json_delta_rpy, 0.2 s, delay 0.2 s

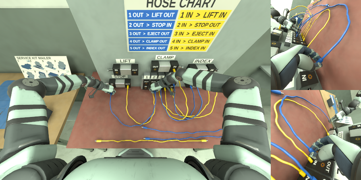R 554 -147 931, 23 -12 -97, 1 99 -12, 8, tips 12 28 105, 21 48 105, 6 49 105, -9 36 47. L 557 192 901, 23 0 -97, 1 100 0, 8, tips 10 -28 105, 19 -48 105, 6 -49 106, -9 -36 46. Base. Head 0 54. Camera 129 0 1548, 58 0 -81, 0 -100 0

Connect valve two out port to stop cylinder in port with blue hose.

{"right": {"position": {"x": 17.2, "y": 1.4, "z": -0.1}, "rotation": {"roll": 0.0, "pitch": -0.4, "yaw": -1.7}, "grip": 0.00, "thumb": {"thumb_x": 0.8, "thumb_y": 0.8, "thumb_z": -1.1}, "index": {"index_x": 0.6, "index_y": 1.0, "index_z": 0.7}}, "left": {"position": {"x": 15.7, "y": 2.2, "z": 0.2}, "rotation": {"roll": 0.0, "pitch": 0.3, "yaw": 1.9}, "grip": 0.00}}
